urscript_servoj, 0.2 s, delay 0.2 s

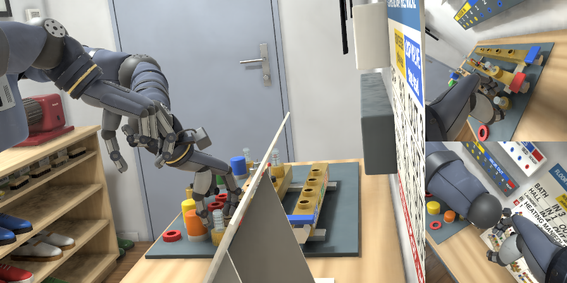R joints 98 69 -95 133 -118 67 -121, 458 -220 214, 0 1 -100, 98 20 0, 40, tips 15 19 124, 24 74 125, 7 74 125, -10 40 66, -22 39 59. L joints 76 -11 -97 65 50 -103 127, 543 -80 66, 0 0 -100, -64 -77 0, 42, tips 15 -18 124, 24 -75 125, 6 -75 125, -10 -40 66, -22 -39 60. Torso joints 755. Base. Camera 688 -990 399, -15 97 -21, 98 12 -14
servoj([1.7024, 1.2117, -1.6660, 2.3286, -2.0580, 1.1769, -2.1162]) # right
rq_move(148) # right
set_thumb([0.015, 0.019, 0.124]) # right
set_index([0.024, 0.074, 0.125]) # right
set_middle([0.007, 0.074, 0.125]) # right
set_ring([-0.010, 0.040, 0.066]) # right
set_little([-0.022, 0.039, 0.059]) # right
servoj([1.3274, -0.1875, -1.6917, 1.1394, 0.8712, -1.8053, 2.2095]) # left
rq_move(143) # left
set_thumb([0.015, -0.018, 0.124]) # left
set_index([0.024, -0.075, 0.125]) # left
set_middle([0.006, -0.075, 0.125]) # left
set_ring([-0.010, -0.040, 0.066]) # left
set_little([-0.022, -0.039, 0.060]) # left
set_torso([0.755])
set_base([0.000, 0.000, 0.0000])

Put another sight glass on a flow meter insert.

servoj([1.7000, 1.2119, -1.6674, 2.3291, -2.0618, 1.1751, -2.1148]) # right
set_index([0.024, 0.075, 0.125]) # right
set_middle([0.007, 0.074, 0.124]) # right
set_ring([-0.010, 0.041, 0.066]) # right
set_little([-0.021, 0.039, 0.059]) # right
servoj([1.2337, -0.2026, -1.6758, 1.0792, 0.7716, -1.7745, 2.1894]) # left
set_middle([0.006, -0.074, 0.125]) # left
set_little([-0.021, -0.039, 0.059]) # left
set_torso([0.756])
set_base([0.000, 0.000, 0.0002])
